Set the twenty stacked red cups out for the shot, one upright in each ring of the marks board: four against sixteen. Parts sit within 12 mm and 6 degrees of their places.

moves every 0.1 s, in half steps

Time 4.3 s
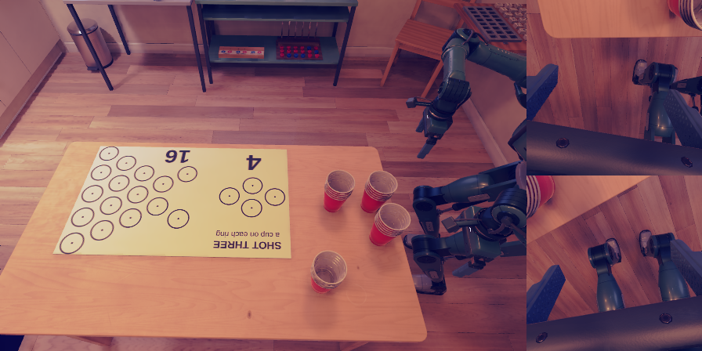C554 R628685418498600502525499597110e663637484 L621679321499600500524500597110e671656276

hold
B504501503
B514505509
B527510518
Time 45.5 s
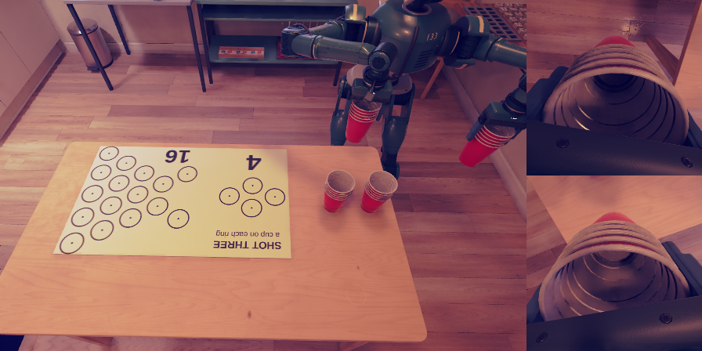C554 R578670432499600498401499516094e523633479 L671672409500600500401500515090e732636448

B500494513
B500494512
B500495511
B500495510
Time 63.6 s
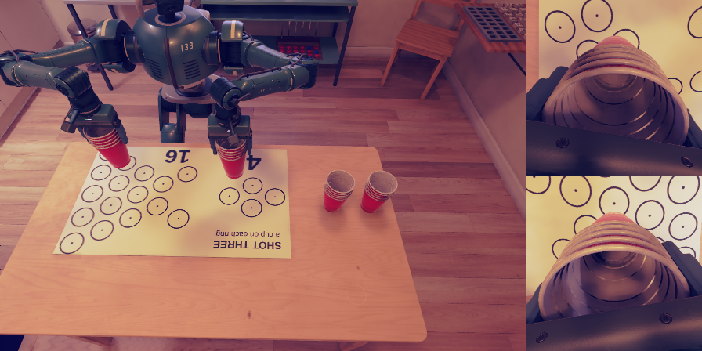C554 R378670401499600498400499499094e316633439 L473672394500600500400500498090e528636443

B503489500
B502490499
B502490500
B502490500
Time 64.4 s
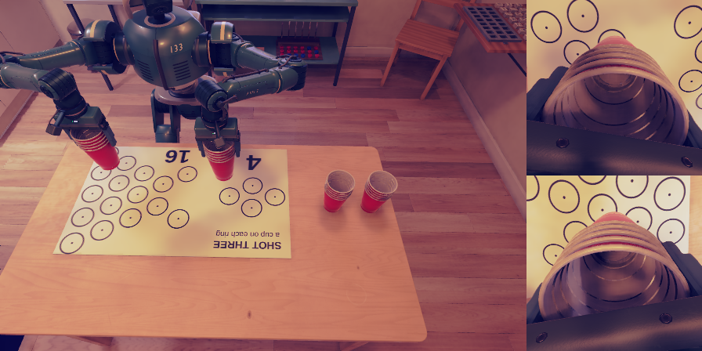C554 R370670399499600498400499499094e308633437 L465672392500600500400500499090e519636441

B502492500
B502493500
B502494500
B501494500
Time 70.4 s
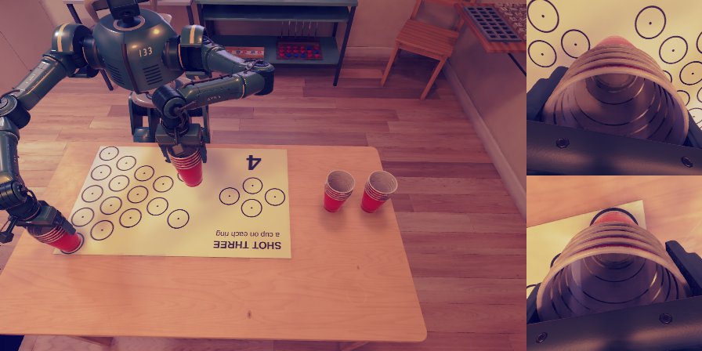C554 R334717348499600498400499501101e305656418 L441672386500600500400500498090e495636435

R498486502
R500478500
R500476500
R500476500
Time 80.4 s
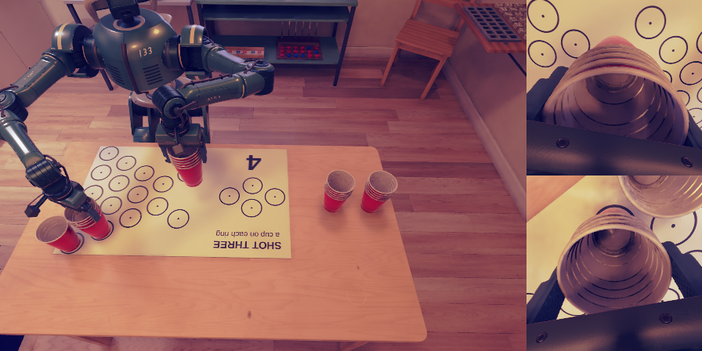C554 R355710360498600498406499534094e306651417 L441672386500600500400500498090e495636435

R500486500
R500488502
hold
hold
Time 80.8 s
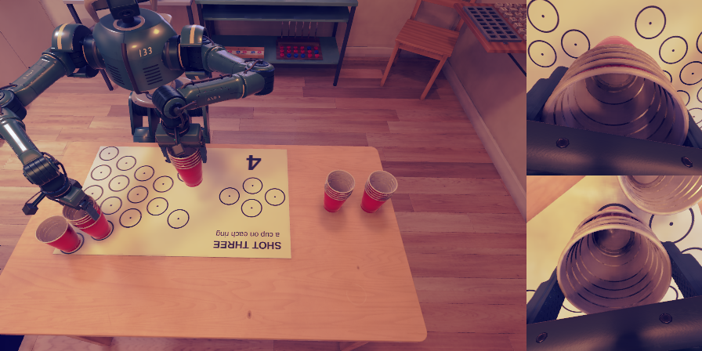C554 R355707360498600498406499535094e306650417 L441672386500600500400500498090e495636435

hold
R502490500
R502476500
R500456500
R498442500
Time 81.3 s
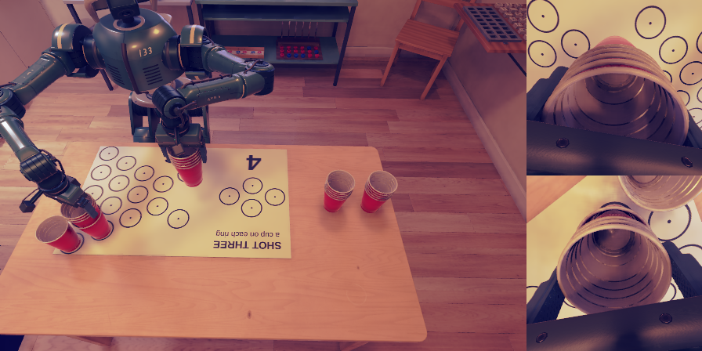C554 R356704360498600499406499535094e306648417 L441672386500600500400500498090e495636435

R496430502
R498424502
R500422502
R500428502500498500500
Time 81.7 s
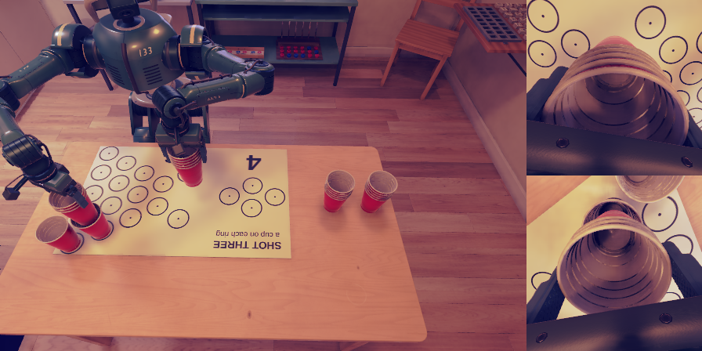C554 R355687361498600498406499535094e307641418 L441672386500600500400500498090e495636435

R492442504500490500500
R482460510500482500500
R476478512500478500500
R474492514500476500500
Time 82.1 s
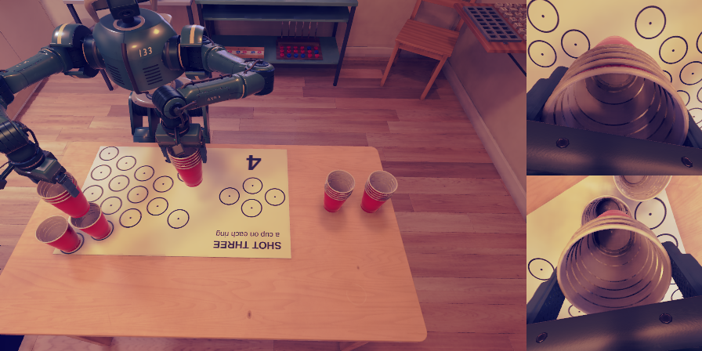C554 R353678362499600498403499526094e304637419 L441672386500600500400500498090e495636435

R472500516500474500500
R470500518502474500500
R470500518502474500500
R470500518500472500500
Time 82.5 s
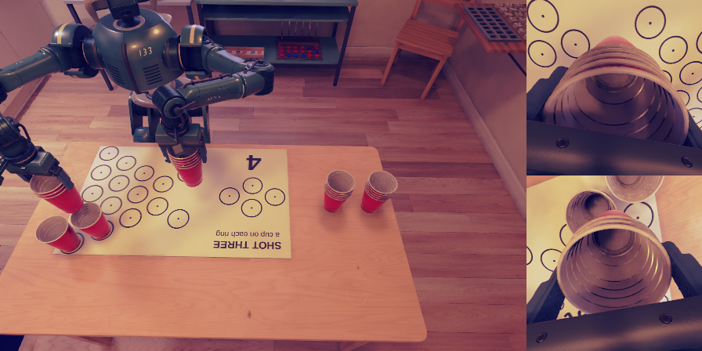C554 R346678366499600498400499505094e297637421 L441672386500600500400500498090e495636435

R470500518500472500500
R470500518500474500500
R472502518500474500500
R472502518500474500500e472496516
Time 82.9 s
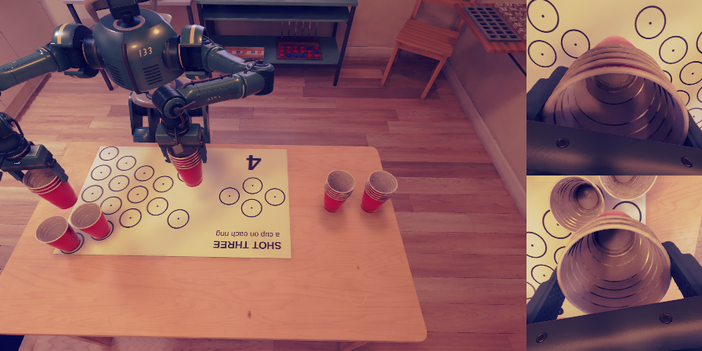C554 R341678369500600498401499488094e291638425 L441672386500600500400500498090e495636435

R472506516502474502500
R474514514500476502500
R480536510500482500497
R486556504500488500508
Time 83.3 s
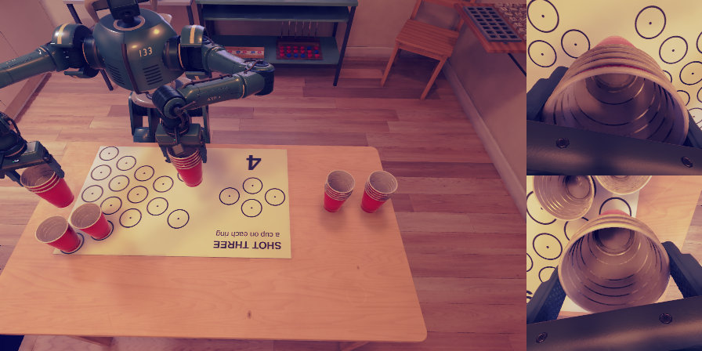C554 R336682372500600498405499469094e285640428 L441672386500600500400500498090e495636435

R492570502
R498574500
R500576500
R500574498
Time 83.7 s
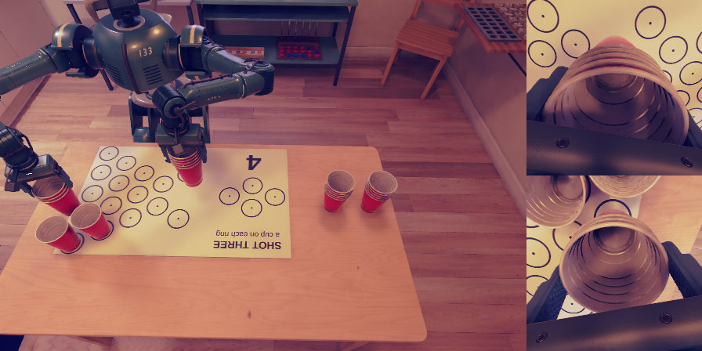C554 R335697372499600498406499466093e283647428 L441672386500600500400500498090e495636435

R500570498
R502562498
R502546500
R500532500
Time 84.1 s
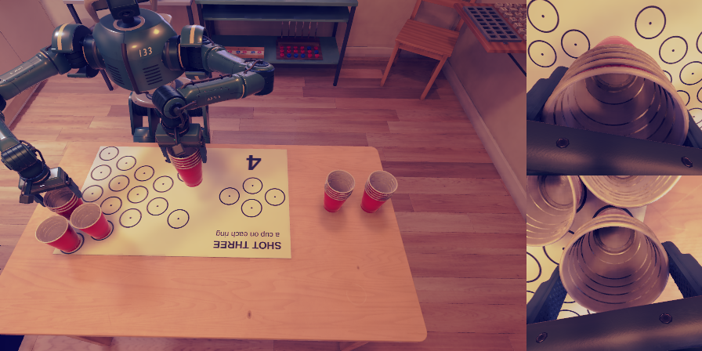C554 R335710372499600498406499466093e284652428 L441672386500600500400500498090e495636435

R498522502
R500518502
R500514502
hold
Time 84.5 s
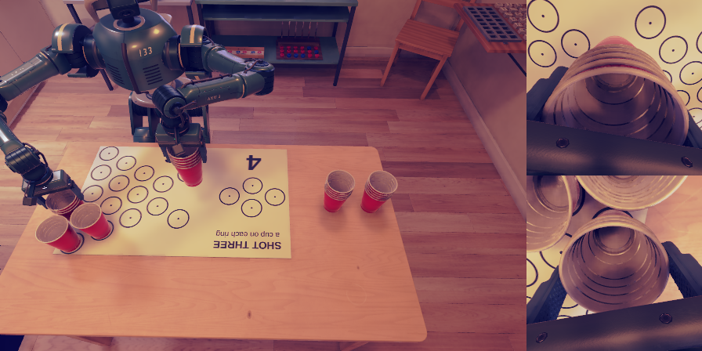C554 R335713372499600497406498466093e284654428 L441671386500600499400500498090e495636435

R500508502
hold
R500506502502500498514
R500506502502500498508
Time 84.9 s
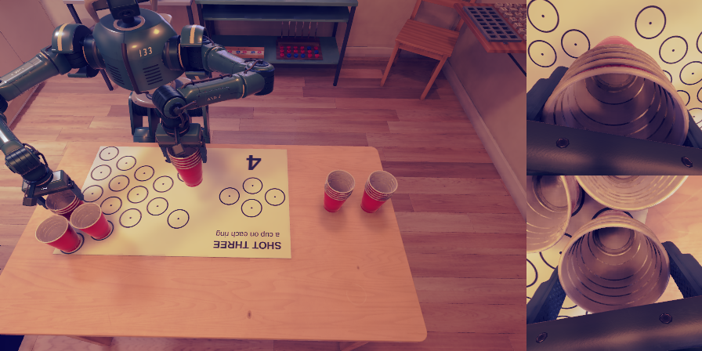C554 R335713372500600497406499466094e283654428 L441672386500600500400500498090e495636435

hold
hold
hold
R500504502500500500500
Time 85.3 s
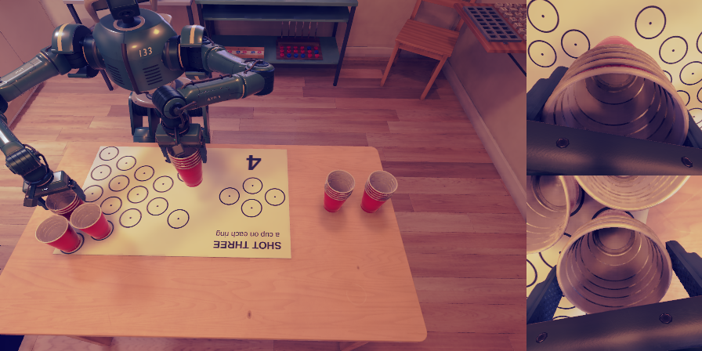C554 R335714372500600498406499466102e283654428 L441672386500600500400500498090e495636435

hold
R500498500
hold
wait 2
R500494500
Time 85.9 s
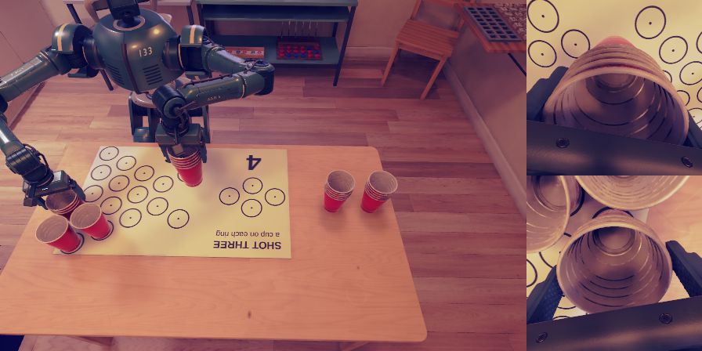C554 R335714372500600498406499466102e283654428 L441672386500600500400500498090e495636435

R498488500
R498484500
R498486500
R500492500
